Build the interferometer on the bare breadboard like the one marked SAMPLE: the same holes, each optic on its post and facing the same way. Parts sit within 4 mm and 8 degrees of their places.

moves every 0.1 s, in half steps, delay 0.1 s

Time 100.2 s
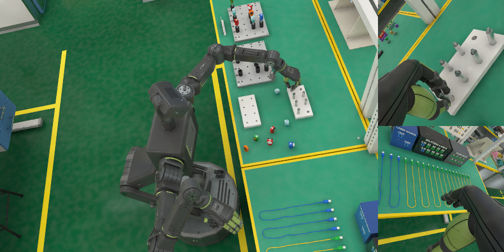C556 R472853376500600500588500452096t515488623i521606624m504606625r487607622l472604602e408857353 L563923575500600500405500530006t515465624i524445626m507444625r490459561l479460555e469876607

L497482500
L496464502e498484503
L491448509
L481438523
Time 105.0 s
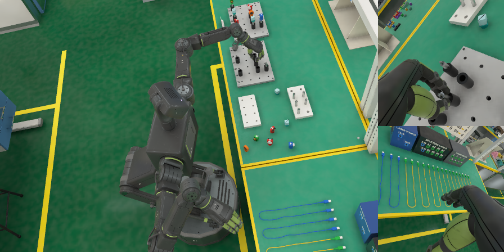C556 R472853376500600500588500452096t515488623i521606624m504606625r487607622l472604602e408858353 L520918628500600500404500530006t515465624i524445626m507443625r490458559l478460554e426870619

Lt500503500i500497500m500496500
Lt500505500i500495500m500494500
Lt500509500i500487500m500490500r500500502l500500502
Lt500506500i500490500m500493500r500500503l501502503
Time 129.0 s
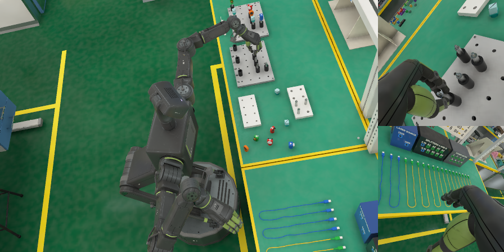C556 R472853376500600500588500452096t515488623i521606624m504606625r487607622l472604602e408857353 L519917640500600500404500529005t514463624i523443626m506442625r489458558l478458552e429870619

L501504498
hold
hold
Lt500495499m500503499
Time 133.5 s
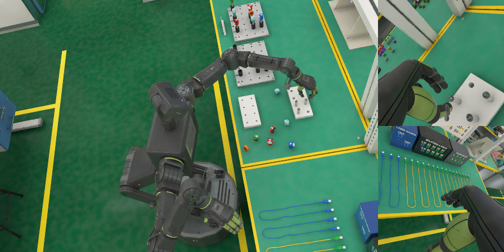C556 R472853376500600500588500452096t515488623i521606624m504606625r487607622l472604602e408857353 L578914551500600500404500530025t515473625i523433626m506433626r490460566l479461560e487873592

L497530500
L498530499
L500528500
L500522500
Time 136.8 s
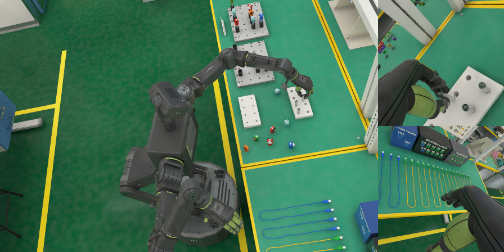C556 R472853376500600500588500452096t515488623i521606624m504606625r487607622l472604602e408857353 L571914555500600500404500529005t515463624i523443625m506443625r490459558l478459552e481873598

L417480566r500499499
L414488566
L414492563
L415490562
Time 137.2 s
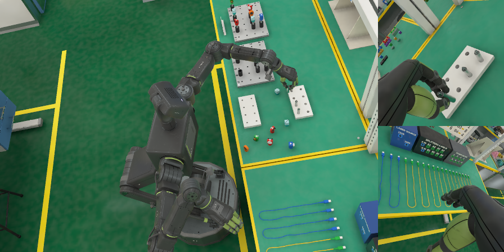C556 R472853376500600500588500452096t515488623i521606624m504606625r487607622l472604602e408857353 L553911570500600500404500529005t515463624i523443625m506443625r490458557l478459552e462872611

L415488562
L417492563
L416494565
L416492565
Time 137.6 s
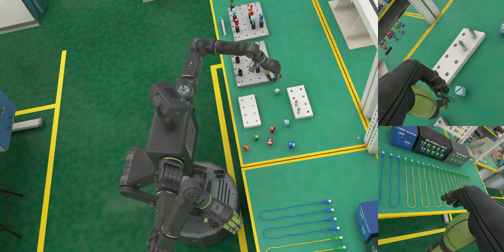C556 R472853376500600500588500452096t515488623i521606624m504606625r487607622l472604602e408857353 L534909584500600500404500529005t515463624i523443625m506443625r490458557l478459552e441870618

L416488567
L418486569499502502500e405498505
L417486566e407508499
L417488566
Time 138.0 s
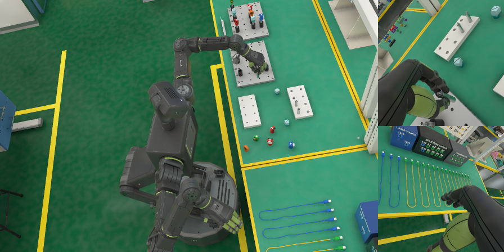C556 R472853376500600500588500452096t515488623i521606624m504606625r487607622l472604602e408857353 L515906598501600500404501529005t515463624i523443625m506443625r490458557l478459552e419870619

L420492563
L425496559
L441504546
L462514532
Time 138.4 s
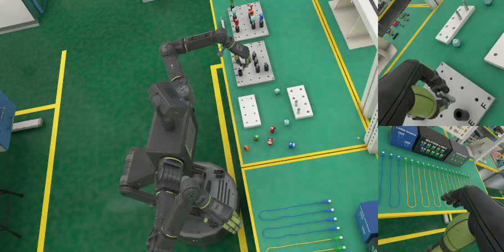C556 R471853376500600500588500452096t515488623i521606624m504606625r487607622l472604602e408857353 L498906611501600500404501529005t515463624i523443625m506443625r490458557l478459552e403870616

L480516517
hold
hold
hold
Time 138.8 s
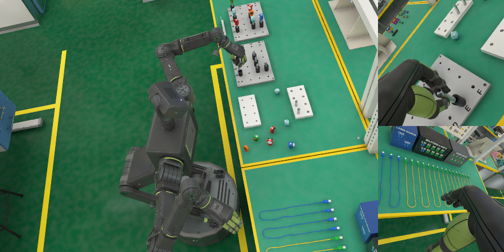C556 R472853376500600500588500452096t515488623i521606624m504606625r487607622l472604602e408857353 L496908613500600499404500530005t515463624i523443625m506443625r490458557l478459552e400871615

hold
hold
L504500498
hold
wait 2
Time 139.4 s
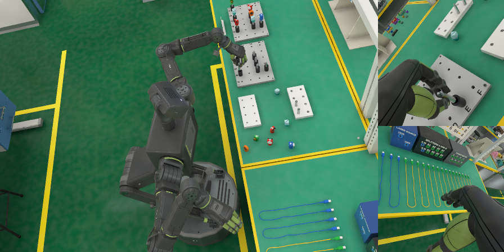C556 R472853376500600500588500452096t515488623i521606624m504606625r487607622l472604602e408857353 L496908613500600500404500529005t515463624i523443625m506443625r490458557l478459552e401871615

L504504498
L504512498
L504518498
L502516497
L501510498
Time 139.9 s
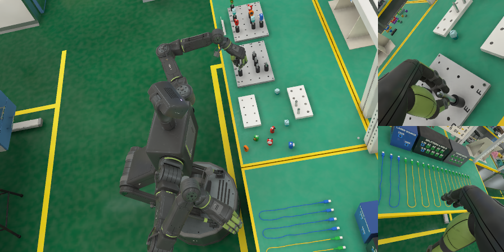C556 R472853376500600500588500452096t515488623i521606624m504606625r487607622l472604602e408857353 L496911613500600500404500530005t515463624i523443625m506443625r490458557l478459552e400871615

hold
hold
hold
L503510500
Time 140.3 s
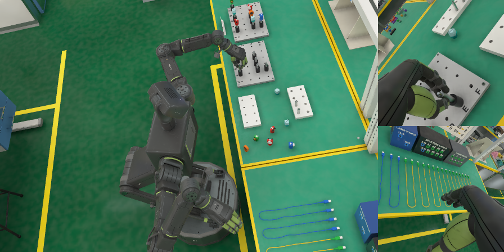C556 R472853376500600500588500452096t515488623i521606624m504606625r487607622l472604602e408857353 L496912613500600500404500530005t515463624i523443625m506443625r490458557l478459552e400871615

L503522500
L502528501e497508500
L500524500e497508500
L500514500e500508497
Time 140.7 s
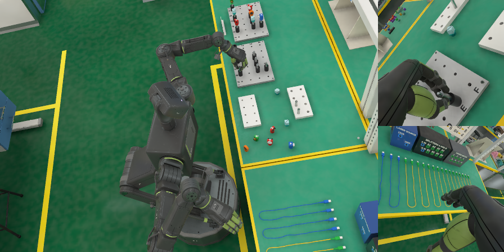C556 R472853376500600500588500452096t515488623i521606624m504606625r487607622l472604602e408858353 L496917613500600499404500529005t515463624i523443625m506443625r490458557l478459552e400872615

Le498504499
hold
hold
Lt501495499i500503499m500503499
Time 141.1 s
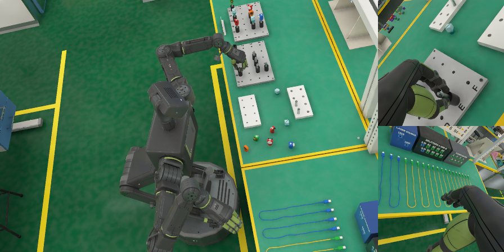C556 R472853376500600500588500452096t515488623i521606624m504606625r487607622l472604602e408857353 L496918613500600500404500529005t515463624i523443625m506443625r490458557l478459552e400872615

Lt500498500i500501500m500501500
L504498498t500501500i500499500m500499500
L504500498t500503500i499497500m500497500
Lt500505500i500495500m500495500
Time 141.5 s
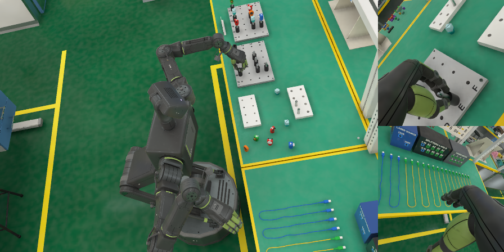C556 R472853376500600500588500452096t515488623i521606624m504606625r487607622l472604602e408857353 L496918613500600500404500530008t515465625i524442626m507442625r490458557l478459552e400872615

Lt500509500i500491500m500491500r500502503l500500502
Lt500507500i500493500m500493500r500503504l500500503
Li500496500r500501506l500501503
Ll500501502
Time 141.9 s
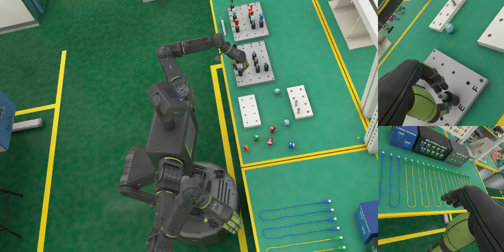C556 R472853376500600500588500452096t515488623i521606624m504606625r487607622l472604602e408857353 L496918613500600500404500529024t515473624i523434625m507433625r490460561l478459554e400872615

Lr500499503l501502504
L503494500r500500502
L503476500r500500502
L506454495l500500502
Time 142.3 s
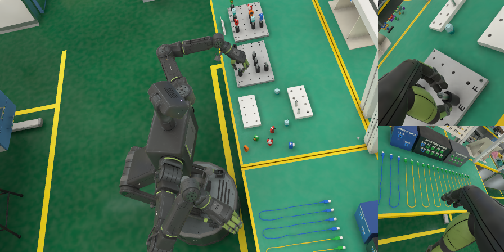C556 R472853376500600500588500452096t515488623i521606624m504606625r487607622l472604602e408857353 L497917613500600500404500529025t515473624i523433625m507433625r490460565l479461558e400872615

L517432480l500500501
L532424464
L553446442
L567476425
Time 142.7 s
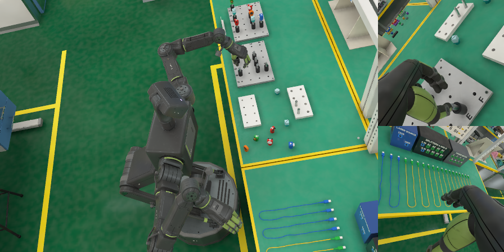C556 R471853376500600500588500452096t515488623i521606624m504606625r487607622l472604602e408857353 L501903608500600500404500529025t515473624i523433625m507433625r490460566l479461559e408870617

L575498418
L576508420
L576510420
L573510420
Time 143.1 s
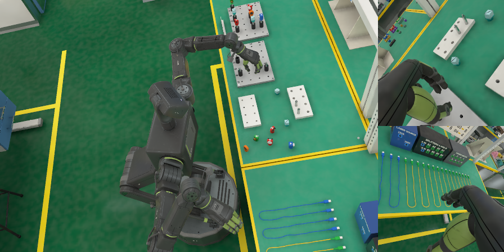C556 R472853376500600500588500452096t515488623i521606624m504606625r487607622l472604602e408857353 L518903590499600500404500530025t515473624i523433625m507433625r490460566l479461559e427868619

L573508420
L573506420
L573506420
L572506422
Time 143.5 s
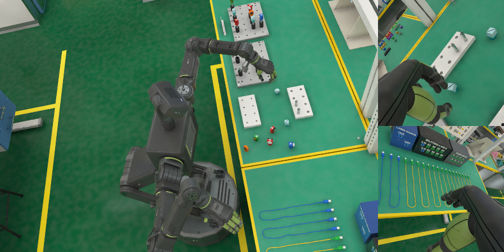C556 R472853376500600500588500452096t515488623i521606624m504606625r487607622l472604602e408857353 L534905573499600500404500530025t515473624i523433625m507433625r490460566l479461559e449871616

L572506422
L573506420501500498500e594506457
L572508419e588500451
L569508419
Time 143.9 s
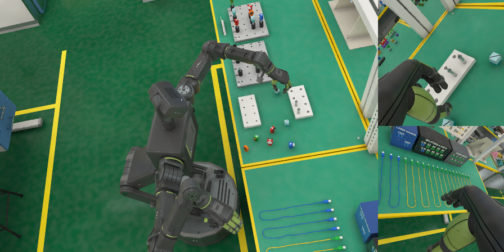C556 R472853376500600500588500452096t515488623i521606624m504606625r487607622l472604602e408857353 L550907555499600500404499530025t515473624i523433625m507433625r490460566l479461559e470872606

L564512423
L557516433
L540522452
L523522472
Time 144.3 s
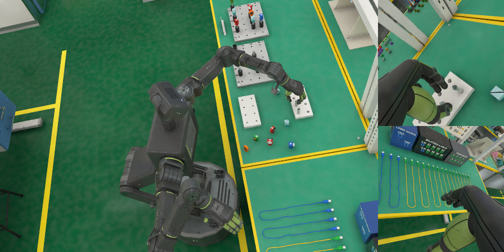C556 R472853376500600500588500452096t515488623i521606624m504606625r487607622l472604602e408857353 L564910539499600500404499530025t515473624i523433625m507433625r490460566l479461559e484874595

L510512490
hold
hold
hold
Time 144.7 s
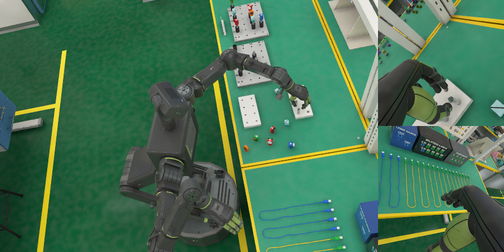C556 R472853376500600500588500452096t515488623i521606624m504606625r487607622l472604602e408857353 L566913537500600500404500529025t515473624i523433625m507433625r490460566l479461559e486874593

hold
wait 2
L496498502
hold
hold
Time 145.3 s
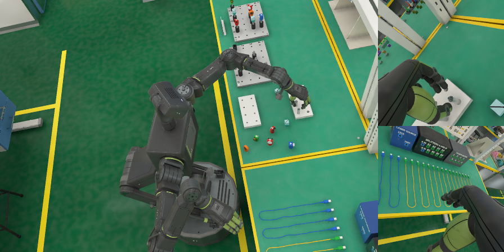C556 R472853376500600500588500452096t515488623i521606624m504606625r487607622l472604602e408857353 L566913537500600500404500530025t515473624i523433625m507433625r490460566l479461559e485874594

hold
L502512504
L504526505
L503532502
L500530500
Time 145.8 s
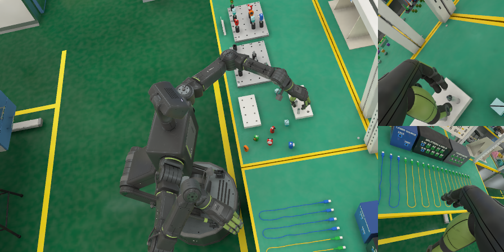C556 R472853376500600500588500452096t515488623i521606624m504606625r487607622l472604602e408857353 L567917537500600500404500529025t515473624i523433625m507433625r490460566l479461560e485876594

L498526499
L497522500
L497512500
hold
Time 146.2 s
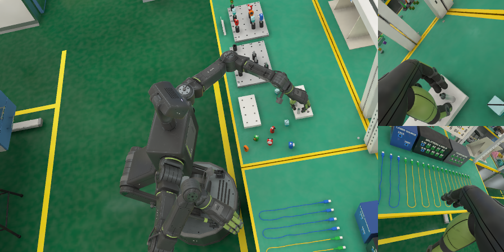C556 R472853376500600500588500452096t515488623i521606624m504606625r487607622l472604602e408857353 L566923537500600500404500530025t515473624i523433625m507433625r490460566l479461559e485878594

hold
L499498502t500495500i500505500m500505500
hold
Lt500495500i500506500m500505500
Lt500495500i500506500m500505500
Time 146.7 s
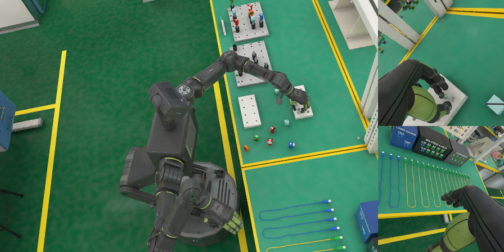C556 R472853376500600500588500452096t515488623i521606624m504606625r487607622l472604602e408857353 L566923537500600500404500529017t515469624i523438626m507437625r490460566l479461559e485878594

Lt500496500i500506500m500505500
Lt500495500m500505500
Lt500497499i500502499m500502499
Lt501495499i500503499m500501499r500500498l500499498
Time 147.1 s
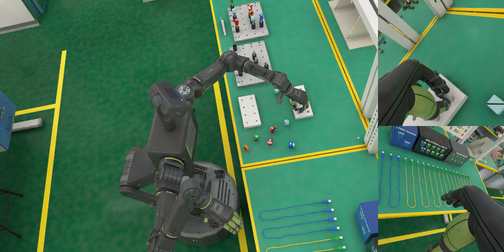C556 R472853376500600500588500452096t515488623i521606624m504606625r487607622l472604602e408857353 L566923537500600500404500529007t515465625i524443626m507443626r490460566l479461559e485878594

Lt501496498r500500497l501500497
Lt501495498i499504499m500503499l501500497
Lt500495499r500500497l500500498
Li499504499r500500497l500499498
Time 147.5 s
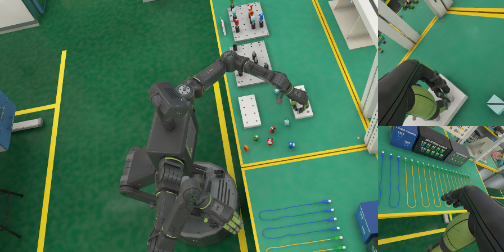C556 R472853376500600500588500452096t515488623i521606624m504606625r487607622l472604602e408857353 L566923537500600500404500529006t515464624i524443626m507443625r490460563l479461557e485878594

hold
L500496500r500499498l500499498
L500482500m499501500
L498466503
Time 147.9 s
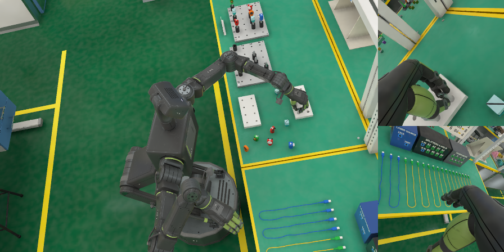C556 R472853376500600500588500452096t515488623i521606624m504606625r487607622l472604602e408857353 L567922537500600500404500529006t514464625i524444626m507444625r490459560l479460554e485878594

L484458518
L472458539
L457466563e449482549
L444478580e432482559
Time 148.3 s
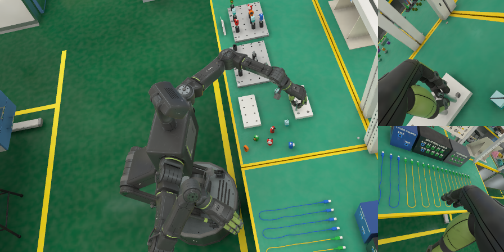C556 R472853376500600500588500452096t515488623i521606624m504606625r487607622l472604602e408857353 L563914543500600500404500530005t514464624i524444626m506443625r490459560l478459554e479875600

L436486587t502495498i499504498m500502499
L436490587t502493498i499506498m500503499r500499499
L439492587t502492498l500500499
L443490585r499499498
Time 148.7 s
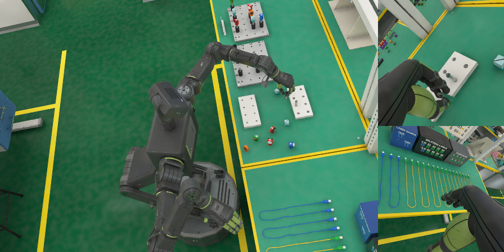C556 R472853376500600500588500452096t515488623i521606624m504606625r487607622l472604602e408857353 L549911562500600500404500529005t514464624i524444625m506444625r490458559l478459554e460873612

L441490588l500499499
L437492590
L437492590
L441492588t502494498l501500500
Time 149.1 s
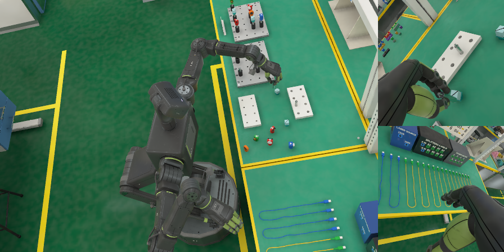C556 R472853376500600500588500452096t515488623i521606624m504606625r487607622l472604602e408857353 L537910579500600500404500529004t514463624i524444626m506444625r490458558l478459552e445871617

L440490585t502495498i499505498r500500501
L440490585m500502499l501501501
L439492584t502494498r500501501e427498501
L439492584t502492498i498505499
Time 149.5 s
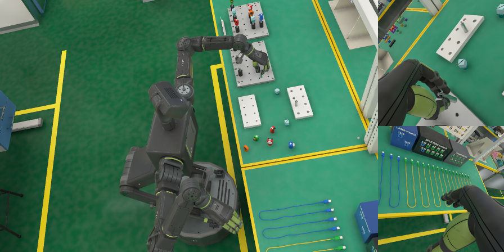C556 R472853376500600500588500452096t515488623i521606624m504606625r487607622l472604602e408857353 L523908598501600500404501529005t515464624i524445625m506444625r490458558l479459553e427868619

L439490584r500500499
L437492586i498505498l500499499
L440492585
L443492582
